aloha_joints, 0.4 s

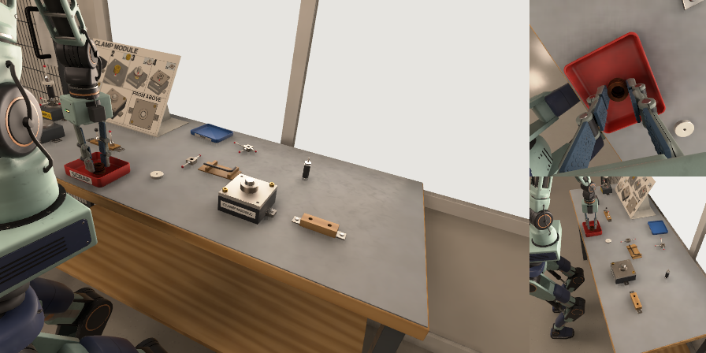R joints -37 17 2 136 -1 28 131, 288 205 40, 0 0 -100, 100 -2 0, 31. Torso joints 303. Base. Camera -116 -554 468, 76 43 -49, 54 -83 11
[-0.641, 0.290, 0.031, 2.367, -0.017, 0.484, 2.280, 0.22, 0.303, 0.000, 0.000, 0.000]

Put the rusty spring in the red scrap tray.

[-0.641, 0.291, 0.031, 2.367, -0.017, 0.484, 2.280, 0.33, 0.303, 0.000, 0.000, 0.000]
